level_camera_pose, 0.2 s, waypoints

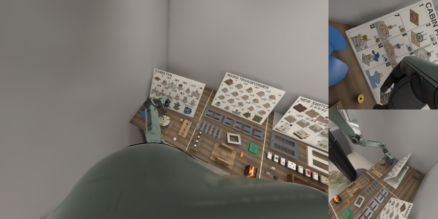R 14 913 596, 43 90 -6, 15 0 99, 16, tips 19 32 148, 20 82 150, 8 52 88, -13 49 80. Base. Head -17 57. Camera 1001, 0 84 54, 100 0 0
R503728399543590494515500599016t500500500i500500500m500500500r500500500 B500500500 E500500

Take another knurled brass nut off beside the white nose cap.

R502720396541590490524500597016m500501501
